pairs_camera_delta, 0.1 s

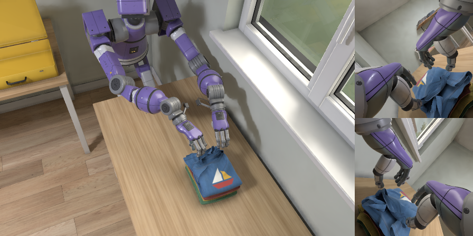R 88 136 1261, 20 87 44, 64 22 -74, 40, tips 15 19 124, 21 74 125, 4 74 125, -13 75 122. L 182 107 1287, 11 91 41, -7 -40 91, 39, tips 15 -20 124, 21 -74 125, 4 -74 125, -13 -75 122. Base. Camera 2013, 3 -63 -77

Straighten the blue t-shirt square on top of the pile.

R: position x=+0 y=+2 z=+1 grip=+1 thumb thumb_x=+0 thumb_y=+0 thumb_z=+0 index index_x=+0 index_y=+0 index_z=+0 middle middle_x=+0 middle_y=+0 middle_z=+0 ring ring_x=+0 ring_y=+0 ring_z=+0 | L: position x=+0 y=+2 z=+2 grip=-1 thumb thumb_x=+0 thumb_y=+0 thumb_z=+0 index index_x=+0 index_y=+1 index_z=+0 middle middle_x=+0 middle_y=+0 middle_z=+0 ring ring_x=+0 ring_y=+0 ring_z=+0 | base forward=+0 left=+0 turn_left=+0.0
